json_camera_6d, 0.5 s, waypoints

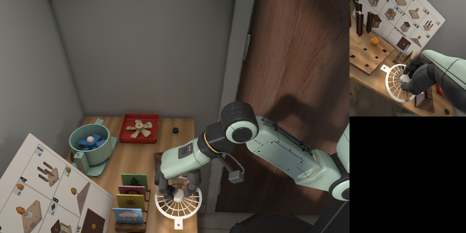R 10 197 677, 0 76 65, -100 -2 1, 23, tips 19 34 149, 31 77 150, 8 76 149, -13 51 70. Base. Camera 1426, 0 -76 -65
{"arm": {"position": [0.010, 0.197, 0.677], "rotation": [-0.022, 0.652, -0.758, -1.000, -0.017, 0.014], "gripper": 0.023, "thumb": [0.019, 0.034, 0.149], "index": [0.031, 0.077, 0.150], "middle": [0.008, 0.076, 0.149], "ring": [-0.013, 0.051, 0.070]}, "base": [0.000, 0.000, 0.000]}

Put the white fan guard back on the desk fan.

{"arm": {"position": [0.007, 0.150, 0.689], "rotation": [-0.044, 0.650, -0.758, -0.999, -0.028, 0.034], "gripper": 0.008, "thumb": [0.021, 0.040, 0.147], "index": [0.030, 0.072, 0.149], "middle": [0.008, 0.074, 0.149], "ring": [-0.013, 0.051, 0.069]}, "base": [0.000, 0.000, 0.000]}
